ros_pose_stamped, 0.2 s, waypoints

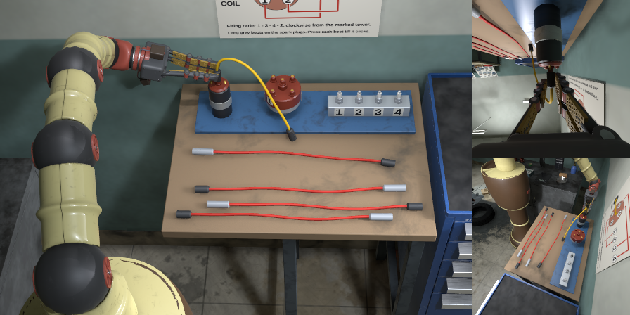R 751 -273 1094, -17 -95 -26, 98 -18 2, 18. Camera -588 -288 2455, 61 -1 -79, -11 -99 -7
pose: {position: {x: 0.7508, y: -0.2732, z: 1.0943}, orientation: {x: 0.615, y: 0.504, z: -0.462, w: 0.392}}
gripper: {position: 0.0180}

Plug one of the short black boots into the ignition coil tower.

pose: {position: {x: 0.7493, y: -0.2730, z: 1.0803}, orientation: {x: 0.613, y: 0.507, z: -0.463, w: 0.391}}
gripper: {position: 0.0002}
